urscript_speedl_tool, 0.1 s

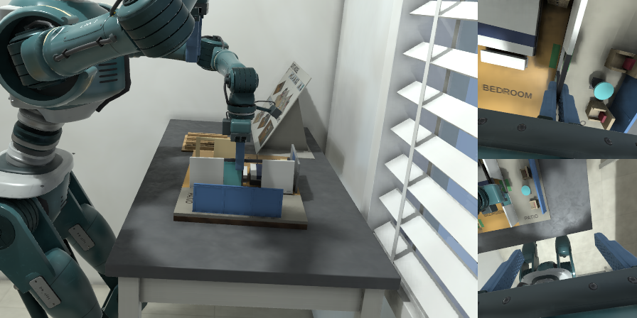R -80 108 993, 0 100 0, 3 0 -100, 110. L 29 395 1188, 4 100 0, -2 0 -100, 6. Base. Camera 487, 2 31 95, 100 -7 0

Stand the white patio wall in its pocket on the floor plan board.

speedl(in_tool([0.000, 0.000, 0.000, 0.00, 0.00, 0.00]), a=5) # right
rq_move(0) # right
speedl(in_tool([0.012, -0.002, 0.017, 0.02, -0.08, -0.01]), a=5) # left
rq_move(255) # left
set_base([0.000, 0.000, 0.00])
